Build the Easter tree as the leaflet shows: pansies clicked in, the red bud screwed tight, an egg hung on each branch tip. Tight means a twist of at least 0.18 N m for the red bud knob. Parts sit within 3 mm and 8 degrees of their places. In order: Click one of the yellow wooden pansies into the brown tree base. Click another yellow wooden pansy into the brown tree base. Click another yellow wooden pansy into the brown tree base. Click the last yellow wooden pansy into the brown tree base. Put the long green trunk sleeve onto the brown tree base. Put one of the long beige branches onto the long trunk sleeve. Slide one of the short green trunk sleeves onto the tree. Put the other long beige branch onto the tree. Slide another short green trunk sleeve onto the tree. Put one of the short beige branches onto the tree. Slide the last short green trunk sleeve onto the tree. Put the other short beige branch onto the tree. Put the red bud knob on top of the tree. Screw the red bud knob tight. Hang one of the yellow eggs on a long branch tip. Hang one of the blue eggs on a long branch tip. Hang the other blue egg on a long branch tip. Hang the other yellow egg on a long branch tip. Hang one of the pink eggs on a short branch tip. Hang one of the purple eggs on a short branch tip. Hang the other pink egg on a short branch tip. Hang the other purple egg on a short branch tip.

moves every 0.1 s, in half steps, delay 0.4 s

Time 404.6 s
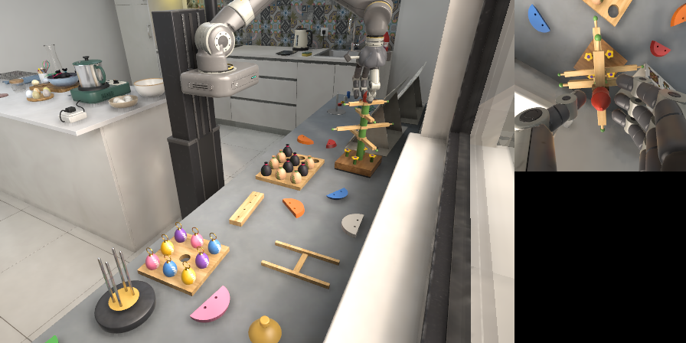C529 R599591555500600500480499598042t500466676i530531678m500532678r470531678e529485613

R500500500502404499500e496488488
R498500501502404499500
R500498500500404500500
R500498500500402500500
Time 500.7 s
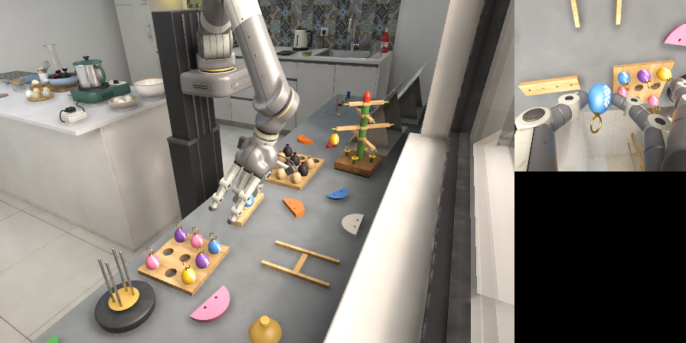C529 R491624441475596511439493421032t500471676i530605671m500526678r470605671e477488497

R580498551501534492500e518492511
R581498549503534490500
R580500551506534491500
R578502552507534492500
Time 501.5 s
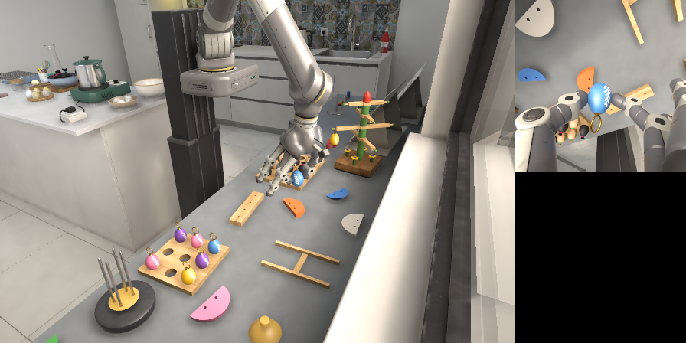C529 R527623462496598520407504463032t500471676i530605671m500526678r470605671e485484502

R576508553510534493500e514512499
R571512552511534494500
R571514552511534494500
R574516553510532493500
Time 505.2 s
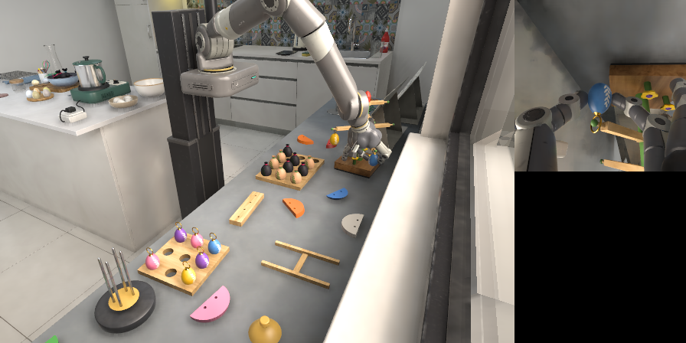C529 R601642524545584532432509572032t500471676i530605671m500526678r470605671e513504505

R500504500
hold
hold
R500500500m500496499
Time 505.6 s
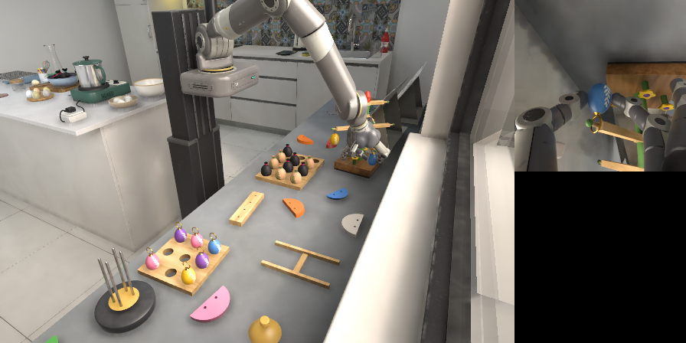C529 R601643525545584532432509572032t500471676i530605671m500526678r470605671e513504505

Rt500501500m500499500
R500502500t500499500m500501500
Rt500498500m500502500
Rt500496500m500503500
Rt500495500m500504500
Rt500494500i500509494m500507500r500509494
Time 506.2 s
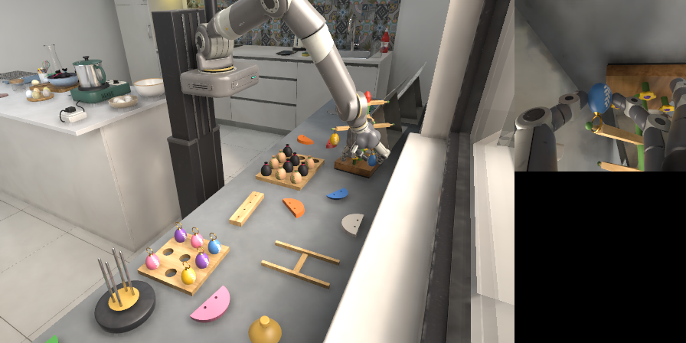C529 R601644525545584532432509572033t500470676i530605671m500527678r470605671e513505505

Ri500514490m500506500r500514491
Ri500515489r500514490
Rt500498500i500511491r500511492
Ri500507494m500501500r500505495
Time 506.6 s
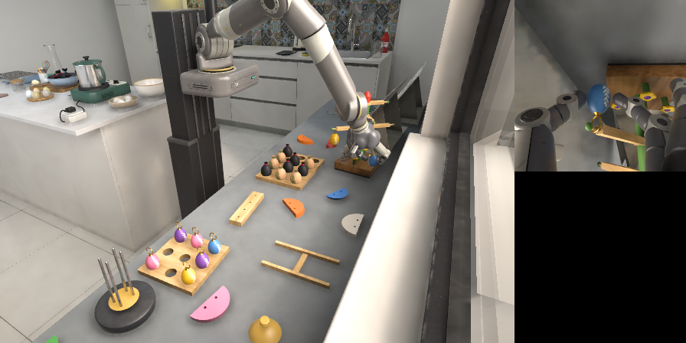C529 R601644525545584532432509572042t500466676i530607670m500531678r470606670e513505505

Rr500505496
Ri500503498r500505496
hold
hold
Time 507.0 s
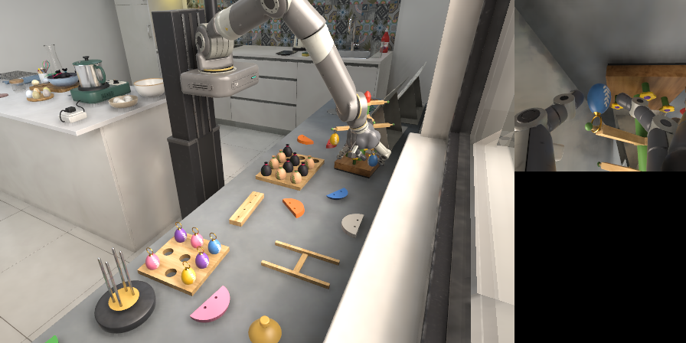C529 R601644525545584532432509572049t500463676i530622659m500535678r470620662e513505505

Rr500502498
R496500498
R490502493
R484506485
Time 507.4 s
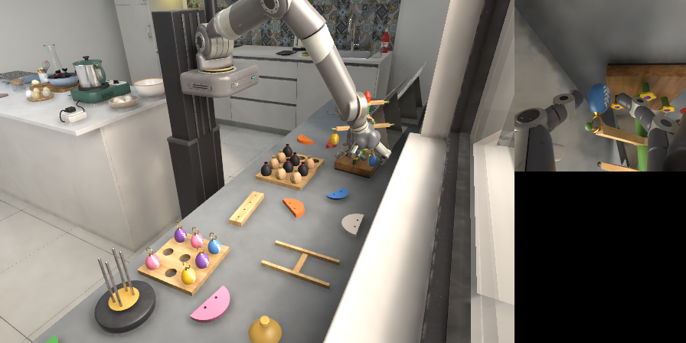C529 R601644525545584532432509572049t500462676i530625656m500535678r470624658e513505505

R477510472
R466510461e467510472
R456508450
R444498442499494498500
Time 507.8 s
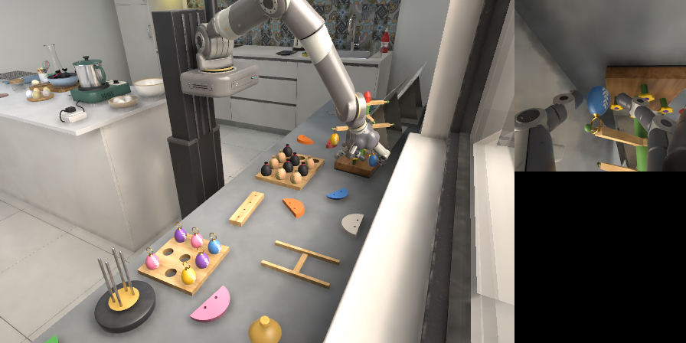C529 R599645523545584532432509572049t500462676i530625657m500535678r470625657e512505504

R440482435492488496500
R440468432488482494500
R441460437487476492500
R443458436485474493500
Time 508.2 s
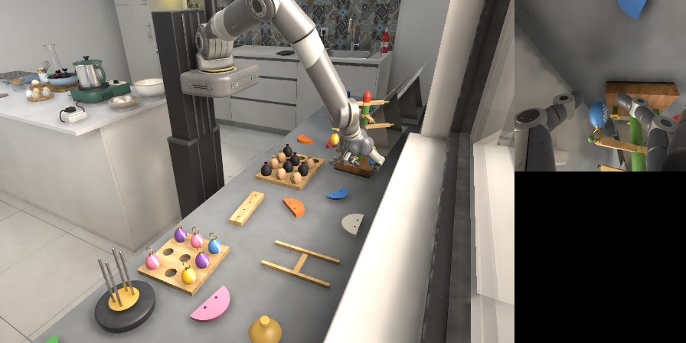C529 R589646513545584532430510571049t500462676i530625657m500535678r470625657e503506498

R445454436485474493500e445466496
R445454436485474493500e444470494
R441458434484472492500e445474496
R441462437484470492500e446478498
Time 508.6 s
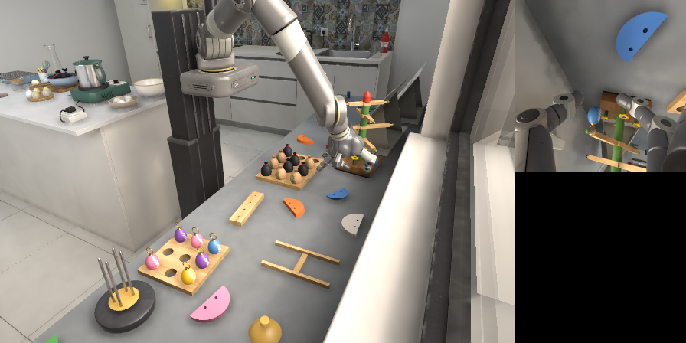C529 R576638498544585530421521557049t500462676i530625657m500535678r470625657e491498495

R440464440482470493500e446482498
R440470450482468493500
R442480461484468492500
R445488466485468493500
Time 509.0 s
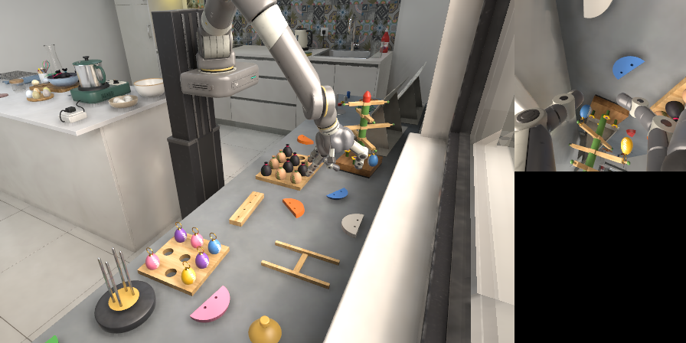C529 R563628484543586529412532535049t500462676i530625657m500535678r470625657e478492495

R446494468484468495500
R449496471484468495500
R449498475485468493500
R449498475485468493500
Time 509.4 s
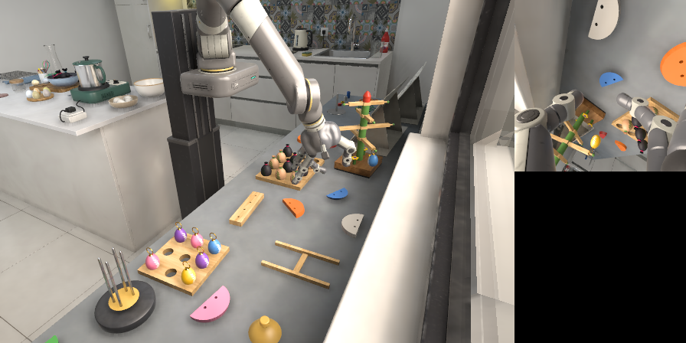C529 R548623474540587527409541505049t500462676i530625657m500535678r470625657e467490494

R448498474484470495500
R448496474484470495500e454502499
R448496474484468492500e452506498
R448498474484468492500e457504499
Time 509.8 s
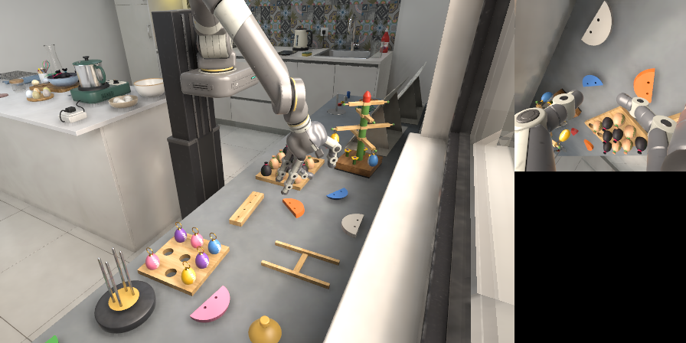C529 R538623469538589526412544480049t500462676i530625657m500535678r470625657e459489494

R449498475484468495500e458504501
R449498475484468495500e460504502
R448498474485468493500
R447498472485470493500
